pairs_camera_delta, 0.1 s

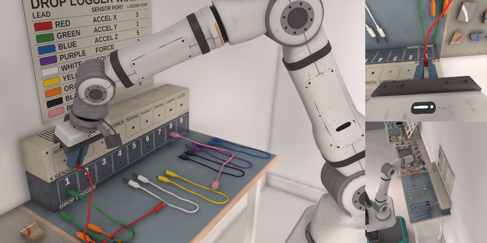R -242 90 784, -35 74 58, -58 32 -75, 10. Camera 1340, 0 -92 -39

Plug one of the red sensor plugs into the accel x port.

position x=-6 y=-1 z=+5 rotation rx=+0.0 ry=+0.0 rz=-0.1 grip=-10
